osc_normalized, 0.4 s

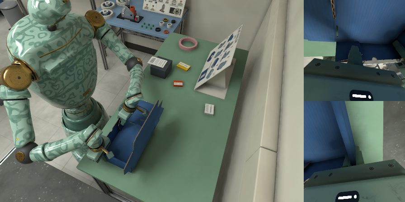R 466 -244 806, 9 1 -100, 9 -100 0, 9. L 442 -51 839, -25 -25 -94, 8 -97 24, 0. Base. Camera 859 -461 1726, -32 54 -78, 87 50 -1

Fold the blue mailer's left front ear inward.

[0.000, 0.000, 0.000, 0.000, 0.000, 0.000, 1.00, -0.008, -0.010, -0.004, 0.000, 0.023, -0.001, 1.00, 0.000, 0.000, 0.000]
